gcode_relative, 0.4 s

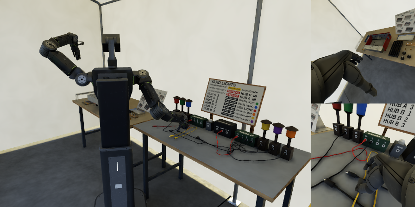R 133 -536 859, 40 27 -88, 56 -83 0, 16, tips 14 20 91, 14 59 92, 5 37 62, -9 34 55, -18 33 50. L 478 305 1435, 0 0 -100, -100 0 0, 81, tips 13 10 103, 18 -89 104, 3 -90 105, -11 -90 102, -24 -88 86. Base. Camera -1462 -54 1570, 95 -16 -28, -16 -99 0

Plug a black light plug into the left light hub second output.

T1 G91 G1 X9.8 Y2.4 Z-5.6 A0.0 B0.0 C0.5 S16.1
